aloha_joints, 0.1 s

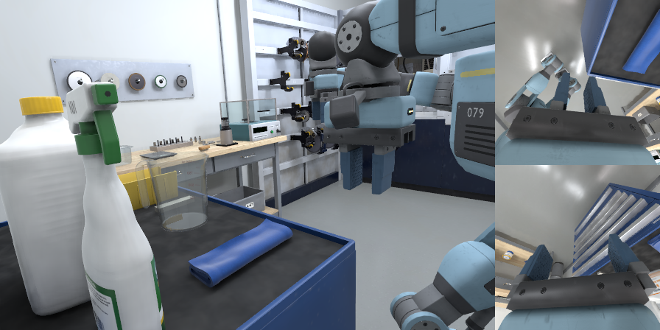R joints 104 33 -86 110 -75 97 -101, 500 -110 191, 0 0 -100, 0 100 0, 94. L joints 113 54 -107 111 103 -88 101, 540 301 133, 0 1 -100, 73 -69 0, 27. Torso joints 267. Camera 679 667 244, 4 -98 -21, -100 -3 -8
[1.971, 0.948, -1.859, 1.940, 1.797, -1.531, 1.768, 0.28, 1.815, 0.570, -1.500, 1.922, -1.305, 1.688, -1.767, 1.00, 0.267]

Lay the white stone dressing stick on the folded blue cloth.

[1.969, 0.945, -1.860, 1.936, 1.799, -1.533, 1.766, 0.28, 1.809, 0.566, -1.503, 1.901, -1.309, 1.679, -1.740, 1.00, 0.267]
